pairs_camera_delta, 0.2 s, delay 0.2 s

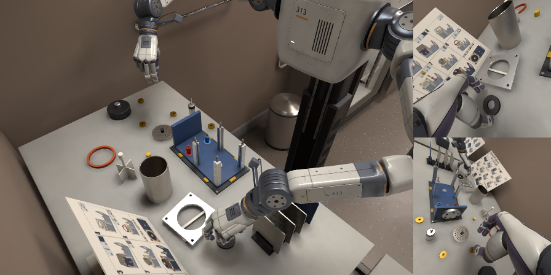R -181 -216 1035, 4 70 71, -10 71 -69, 28, tips 15 25 124, 23 69 125, 6 68 125, -10 41 66, -21 39 59. L 53 254 795, 3 70 71, 99 -13 8, 65, tips 15 -8 125, 24 -89 126, 6 -87 125, -10 -40 66, -22 -39 59. Base. Camera 1678, -3 -70 -71

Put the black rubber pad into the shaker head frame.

R: position x=+0 y=+0 z=+0 grip=+1 thumb thumb_x=+0 thumb_y=+0 thumb_z=+0 index index_x=+0 index_y=+0 index_z=+0 middle middle_x=-1 middle_y=+1 middle_z=+0 ring ring_x=+0 ring_y=+0 ring_z=+0 little little_x=+0 little_y=+0 little_z=+0 | L: position x=+1 y=+9 z=+8 rotation rx=-0.2 ry=-0.7 rz=-0.8 grip=+1 thumb thumb_x=+0 thumb_y=+2 thumb_z=+0 index index_x=+0 index_y=+2 index_z=+0 middle middle_x=+0 middle_y=-1 middle_z=+0 ring ring_x=-1 ring_y=+0 ring_z=+0 little little_x=+0 little_y=+0 little_z=+0
